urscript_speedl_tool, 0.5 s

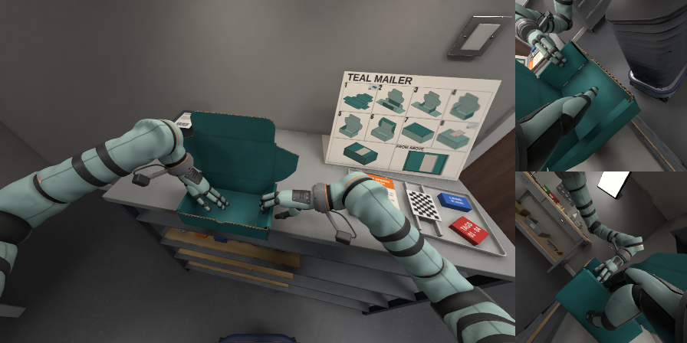R 36 385 230, -46 88 10, -86 -47 18, 28, tips 12 22 104, 17 62 105, 3 62 105. L -178 405 285, -35 93 6, -93 -36 12, 25, tips 47 -87 63, 22 -121 81, 4 -129 86. Base. Head 0 31. Camera 1269, 0 71 70, 100 0 0

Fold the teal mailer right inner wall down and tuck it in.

speedl(in_tool([0.000, 0.006, 0.009, 0.32, 0.00, 0.02]), a=5) # right
rq_move(174) # right
set_thumb([0.000, -0.003, 0.001]) # right
set_index([0.001, -0.005, 0.001]) # right
set_middle([0.001, -0.005, 0.001]) # right
speedl(in_tool([0.000, 0.000, 0.000, 0.00, 0.00, 0.00]), a=5) # left
rq_move(222) # left
set_thumb([0.000, 0.000, 0.000]) # left
set_index([0.000, 0.000, 0.000]) # left
set_middle([0.000, 0.000, 0.000]) # left
set_base([0.000, 0.000, 0.000])
set_head([0.00, 0.00])
